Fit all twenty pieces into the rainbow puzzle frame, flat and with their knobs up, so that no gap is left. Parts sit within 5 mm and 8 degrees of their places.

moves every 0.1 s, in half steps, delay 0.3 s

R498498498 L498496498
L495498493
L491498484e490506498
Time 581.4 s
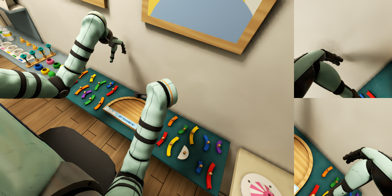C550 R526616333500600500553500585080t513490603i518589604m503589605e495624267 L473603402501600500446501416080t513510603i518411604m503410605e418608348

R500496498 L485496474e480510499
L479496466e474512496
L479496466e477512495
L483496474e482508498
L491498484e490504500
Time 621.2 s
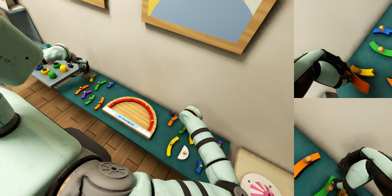C550 R566663346500600501560499580026t513520604i520559606m505559605e559605255 L412657432500600501432501427002t513468604i521450605m505456604e338616369

L593498417500516500500
L589500414498516498500
L586500413498518500500
L587498415498518500500t501493498i498506498m500501500
L586498419498516500500e581536506
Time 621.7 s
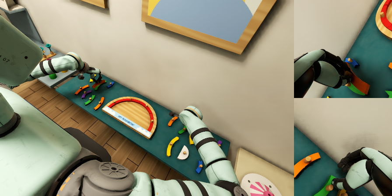C550 R566663346500600501560499580026t513520604i520559606m505559605e559604255 L435657411500600501422501437002t512468604i521450605m505456604e349624372

L579504424500514500500
L569510432500514498500
L551514446498512498500
L535512463498508498500
L517506481
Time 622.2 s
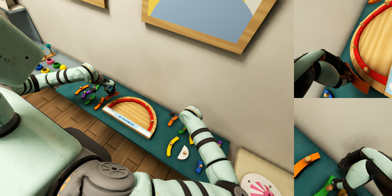C550 R566663346500600501560499580026t513520604i520559606m505559605e559604255 L461658386500600500413500451002t512468604i520450606m505457605e369633374

hold
L498498500500500500500t502493498m500500501
hold
L498498500
L493506505497498495500
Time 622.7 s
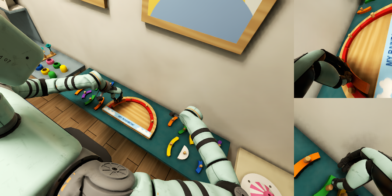C550 R566663346500600501560499580026t513520604i520559606m505559605e559604255 L470661378501600500410501457002t512468604i520450606m505457605e377637373

L488516508496498491500t501495499i499505498m500499500
L488518506
L493516503
L498516500t501495498m500499500
L498514498
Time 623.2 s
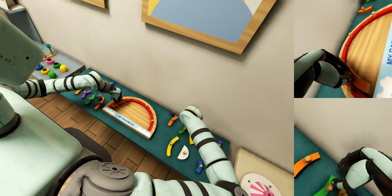C550 R566663346500600501560499580026t513520604i520559606m505559605e559604255 L469663379504600498410503456002t513468604i520450606m505456605e374638371

L492510498
L488508499
L490506500
L494504499
hold
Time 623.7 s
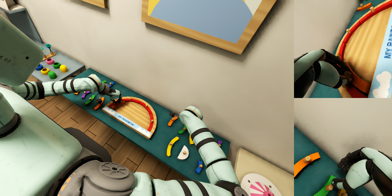C550 R566663346500600501560499580026t513520604i520559606m505559605e559604255 L468668379505600498410503456003t513468604i521450605m505456605e372639369

Li498507498m500501500
Lt501496499i498506498
hold
R496496501 Lt501497499i499505499
R484498509 Lt500499500i500502500
R469500518 L498496500t500501500i500499500m500499500
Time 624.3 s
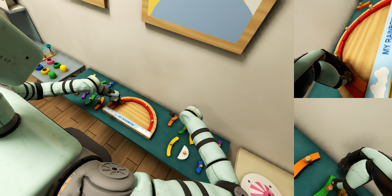C550 R566663346500600501560499580026t513520604i520559606m505559605e559604255 L467669379505600498410504456003t513468604i520449605m505456605e371640369

R454504531 Lt500501500m500498500
R443512536 Lt500502500i500498500m500497500
R448516531 Lt500503500i500498500m500497500
R462514522 Lt500506500i500494500m500492500
R479508512 L498496498t500509500i500492499m500488500
